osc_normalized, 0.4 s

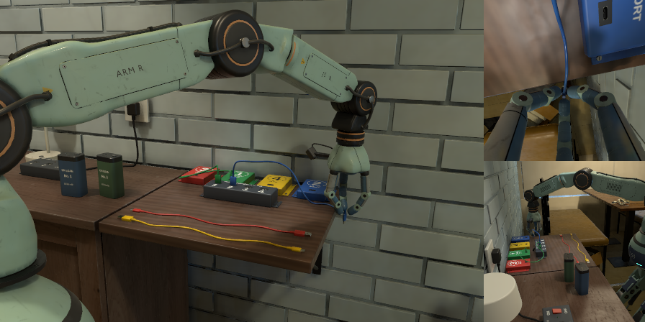R 509 -438 810, 0 0 -100, 64 -77 0, 12, tips 0 -14 147, 12 7 147, -12 7 147. Base. Camera -418 -411 1159, 94 22 -26, 23 -97 1

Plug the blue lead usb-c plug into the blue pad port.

[-0.005, -0.012, -0.031, 0.073, -0.013, 0.165, 0.80, 0.000, 0.000, 0.000, 0.006, 0.006, 0.000, -0.008, 0.000, 0.002, 0.000, 0.000, 0.000]
